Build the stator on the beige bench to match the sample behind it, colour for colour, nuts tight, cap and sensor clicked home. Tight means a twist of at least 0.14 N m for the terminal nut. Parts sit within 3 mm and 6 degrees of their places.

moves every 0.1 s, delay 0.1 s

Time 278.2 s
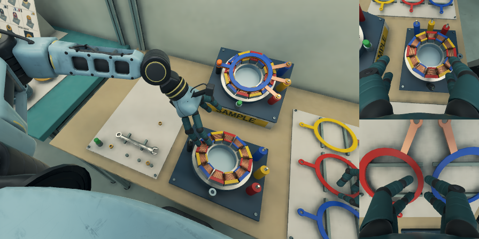C556 R625629274500600501462501407020t519482631i519518631m481518631r481482631e626549202 L525604317563574476465500406110t518563631i519437631m481437631r481563631e414550319

R499503499 L499499503493513486500
L499499502495510489500
R499501499 L499499501497506493500
hold
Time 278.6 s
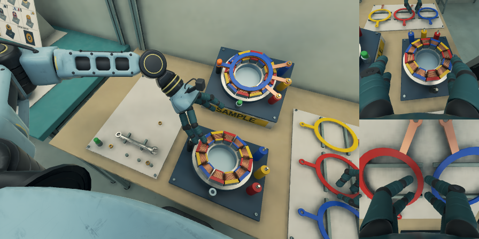C556 R625630274500600501463501407019t519482631i519518631m481518631r481482631e626549202 L525602318570560461451500413112t518566631i519434631m481434631r481566631e413556318

L500500499499501498500
hold
hold
hold
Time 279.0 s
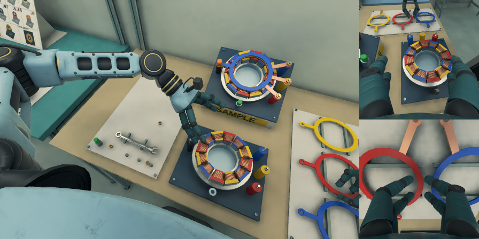C556 R625630274500600501463501407019t519482631i519518631m481518631r481482631e626549202 L525602318570558459450500413112t518566631i519434631m481434631r481566631e413557318

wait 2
R499501499
R499503499
R499505499
R499507499
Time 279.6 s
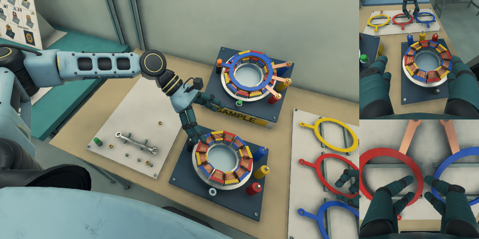C556 R625631274500600501463501407019t519482631i519518631m481518631r481482631e626549202 L525602318570558459450500413112t518566631i519434631m481434631r481566631e413557318

R500508499
R500508499
R500507498
R499505498
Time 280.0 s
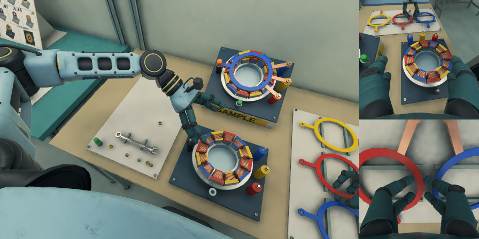C556 R626633274500600501463501407019t519482631i519518631m481518631r481482631e627549203 L525602318570558459450500413112t518566631i519434631m481434631r481566631e413557318

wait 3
R499500499
hold
Rm500500501
hold
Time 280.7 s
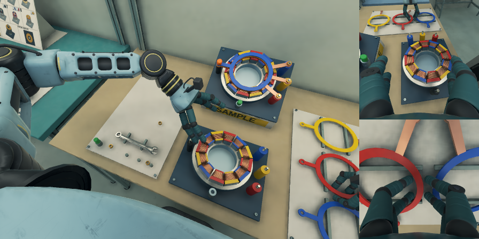C556 R625634274500600501462501407019t519482631i519518631m481517631r481482631e627549203 L525602318570558459450500413112t518566631i519434631m481434631r481566631e413557318

Rt500505500i500496501m500496501r500505500
Ri500496500m500495500
Rt500506500i500496500m500494500r500505500
Rt500506500i500495500m500494500r500505500
Rt500501500i500495500m500499500r500501500
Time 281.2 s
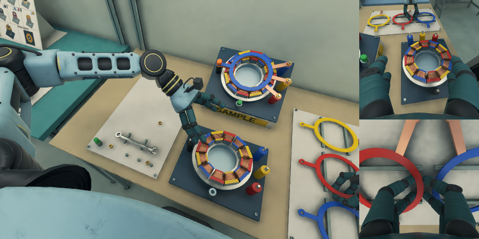C556 R625634274500600501463501407012t519487632i519514631m481514632r481486631e627549203 L525602318570558459450500413112t518566631i519434631m481434631r481566631e413557318

Rt500505498i500494498m500492497r500507498
Rt500515492i500479489m500477488r500522489
Rt500523487i500468480m500466478r500533479
Rt500519490i500474485m500472484r500527484
hold
hold
Rm500472484
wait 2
R499497500
R499495500
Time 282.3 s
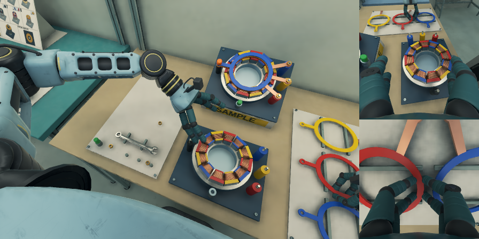C556 R625634274500600501463501407007t518489630i519512631m481512631r481489631e627549203 L525602318570558459450500413112t518566631i519434631m481434631r481566631e413557318

R499492500t500517492i500474485
R499491500
R499489499
R499488499500500500500
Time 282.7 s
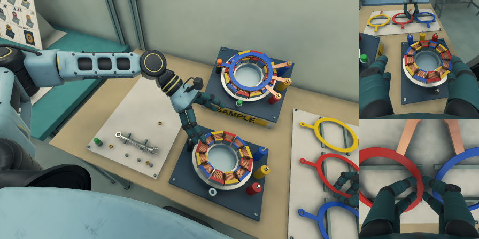C556 R625632274500600501463501407007t518489631i519512631m481512631r481489631e626549203 L525602318570558459450500413112t518566631i519434631m481434631r481566631e413557318

R499489499t501520490i500471482m500469481r500530482
R499492500t501522488i500468479m500466478r500533479
R499495500t501524486i500465475m500463474r500535475
Ri500465476m500463475
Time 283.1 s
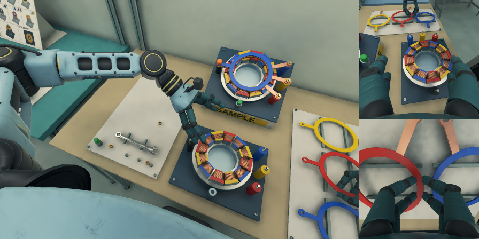C556 R625630274500600501462501407006t519489630i519512631m481512631r481489631e626549202 L525602318570558459450500413112t518566631i519434631m481434631r481566631e413557318

hold
Rm500464475
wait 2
R498494499
R497490499
